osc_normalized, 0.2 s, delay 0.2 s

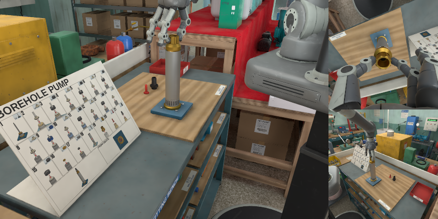R 477 146 326, 0 4 -100, -1 100 4, 38, tips 0 -32 175, 30 94 176, 0 30 178, -30 94 176. Base. Camera -238 860 546, 65 -60 -47, -68 -73 0

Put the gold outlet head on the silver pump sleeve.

[0.004, -0.001, 0.005, -0.002, -0.002, -0.599, 0.69, 0.000, 0.000, 0.000, 0.000, 0.000, 0.000, 0.000, 0.000, 0.000, 0.000, 0.000, 0.000, 0.000, 0.000, 0.000]
